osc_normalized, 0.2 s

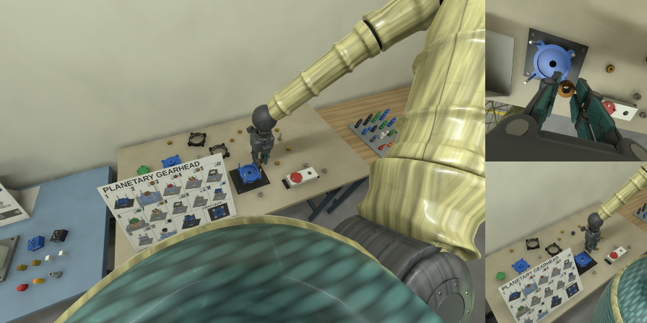R 538 -273 157, 0 -1 -100, -2 -100 1, 26. Base. Head -21 53. Camera 119 -27 788, 55 -22 -80, -37 -93 0

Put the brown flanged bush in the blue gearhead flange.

[0.059, 0.164, -0.009, -0.001, 0.000, 0.007, 0.99, 0.000, 0.000, 0.000, 0.000, 0.000]
